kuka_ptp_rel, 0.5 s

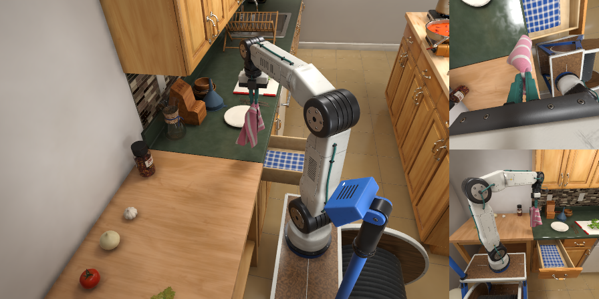R joints 51 -6 97 0 88 39, 507 -364 1258, 0 -1 -100, -100 0 0, 7. Camera 305 666 1924, 24 -71 -66, -96 -26 -8

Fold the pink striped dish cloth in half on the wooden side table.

PTP_REL {A1 -14.89, A2 -5.85, A3 5.39, A4 0.00, A5 0.46, A6 14.89}
GRIP(7.6)
